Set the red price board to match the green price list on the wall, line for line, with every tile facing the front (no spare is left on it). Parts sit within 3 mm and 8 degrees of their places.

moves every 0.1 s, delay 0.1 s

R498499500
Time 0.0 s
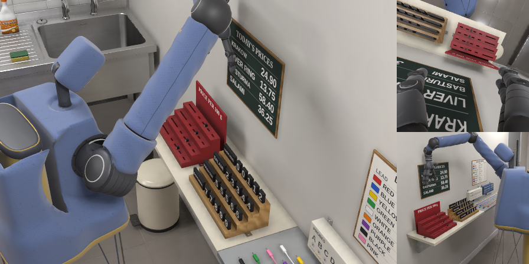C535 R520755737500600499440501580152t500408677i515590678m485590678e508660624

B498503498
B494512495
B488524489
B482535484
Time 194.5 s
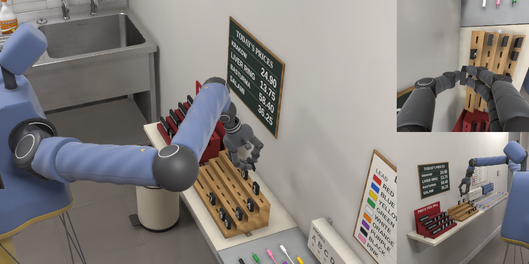C535 R546804641539591515416541464007t500486676i515516677m485516677e488714526

R477498550500500501500e515485543
R477498550500500502500e514486545
R477498551e514487546
R477499550500500502500e513489548
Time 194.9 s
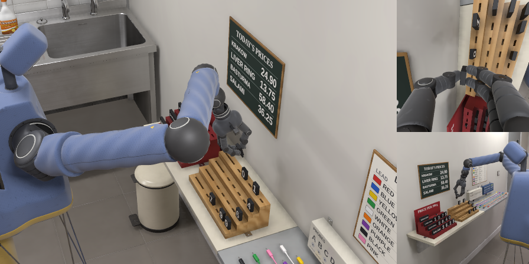C535 R537804662537592514415539464007t500486676i515516677m485516677e494706546

R477499550e510489549
R477499550499499502500e507487550
R477498551e500477553
R477498551500500502500e498478553
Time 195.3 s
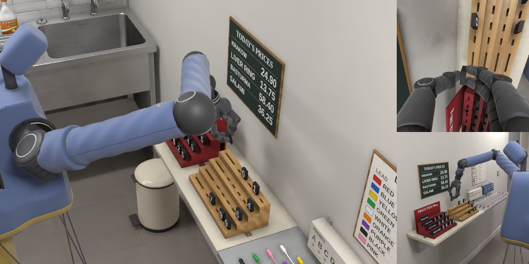C535 R528804683534593513414537464007t500486676i515516677m485516677e496698569

R477498551e500487551
R478498550500500501500e502495550
R478499550500499502500e500498550
R477499550
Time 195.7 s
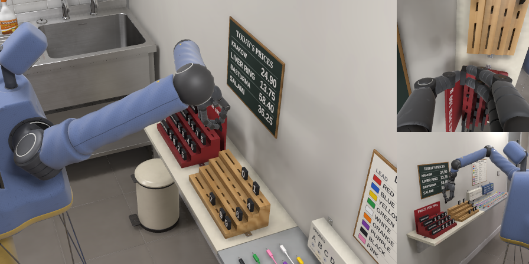C535 R519804704533594513414535464007t500486676i515516677m485516677e496693592

R477498550500500501500
R477498550499500501500
R477499551e493501552
R477500551e491501550
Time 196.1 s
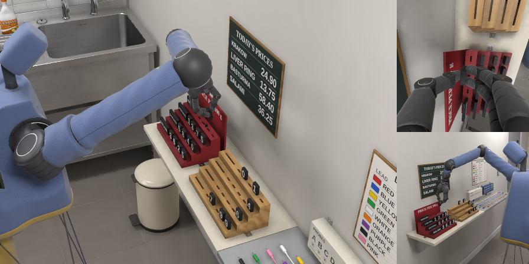C535 R509805725530595511413532463007t500486676i515516677m485516677e493693614

R477503550501500500500e491504549
R479509547e493510547
R484520537e497516539
R489528525e502521529
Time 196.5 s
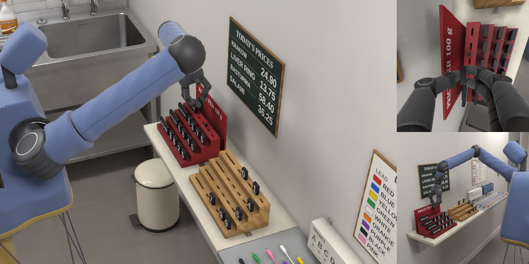C535 R500808746530595511413532463007t500486676i515516677m485516677e489695634

R494526511e505519516
R497519503e505514507
R499508500
R498502500
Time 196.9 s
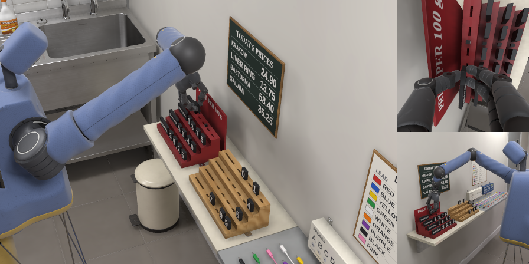C535 R499818750530595512413532463007t500486676i515516677m485516677e490700638

hold
hold
R500502500499499500500
R501505499
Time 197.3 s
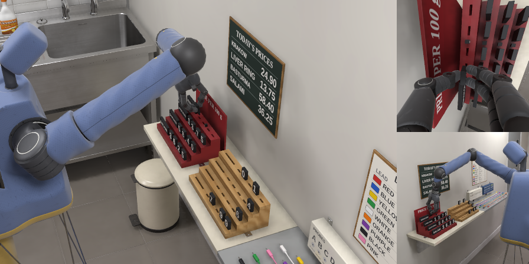C535 R499818750530595512413532463007t500486676i515516677m485516677e490701638

R500506499
R499506499
R498505500
R498505501
